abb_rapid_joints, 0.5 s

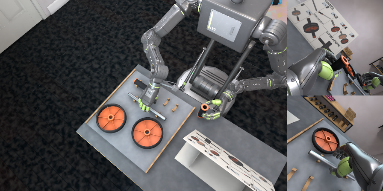R joints 62 18 -54 85 31 -86 47, 606 -81 79, 0 0 -100, 100 0 0, 42, tips 15 18 124, 21 75 125, 4 75 125, -12 76 122, -27 77 109. L joints -8 34 -24 127 -36 -35 147, 469 153 90, 71 -70 -9, -70 -71 0, 26, tips 15 -26 124, 21 -66 125, 5 -67 125, -13 -66 121, -28 -63 109. Torso joints 378. Base. Camera 941 250 1156, -30 -34 -89, -62 78 -8
T_ROB_R: MoveAbsJ [61.6,18.4,-53.8,84.8,30.6,-86.3,47.3], vmax, fine, tool0;
T_ROB_R: g_MoveTo 41.7;
T_ROB_R: Set_thumb [15.2,18.5,124.2];
T_ROB_R: Set_index [20.9,75.2,125.1];
T_ROB_R: Set_middle [4.1,75.2,125.4];
T_ROB_R: Set_ring [-12.4,75.8,121.8];
T_ROB_R: Set_little [-27.3,77.4,109.0];
T_ROB_L: MoveAbsJ [-7.6,33.6,-24.1,126.9,-35.7,-34.8,147.3], vmax, fine, tool0;
T_ROB_L: g_MoveTo 25.8;
T_ROB_L: Set_thumb [14.8,-25.7,123.9];
T_ROB_L: Set_index [21.4,-66.0,125.1];
T_ROB_L: Set_middle [5.3,-67.0,125.4];
T_ROB_L: Set_ring [-12.5,-66.5,121.5];
T_ROB_L: Set_little [-27.8,-62.8,109.4];
Set_torso [377.6];
Set_base [0.0,0.0,0.0];

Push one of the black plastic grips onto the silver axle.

T_ROB_R: MoveAbsJ [60.4,18.4,-54.2,84.3,29.6,-84.9,47.5], vmax, fine, tool0;
T_ROB_R: Set_thumb [15.3,18.2,124.3];
T_ROB_R: Set_index [20.9,74.9,124.7];
T_ROB_R: Set_middle [4.1,75.0,124.8];
T_ROB_R: Set_ring [-12.5,75.9,121.7];
T_ROB_R: Set_little [-27.2,77.7,109.1];
T_ROB_L: MoveAbsJ [-7.7,33.2,-24.1,126.0,-36.1,-34.2,147.2], vmax, fine, tool0;
T_ROB_L: g_MoveTo 11.1;
T_ROB_L: Set_thumb [17.8,-58.7,111.9];
T_ROB_L: Set_index [20.4,-47.4,118.7];
T_ROB_L: Set_middle [4.3,-57.0,122.4];
T_ROB_L: Set_ring [-12.1,-60.5,119.6];
T_ROB_L: Set_little [-27.7,-62.7,109.4];
Set_base [0.0,-0.2,0.0];
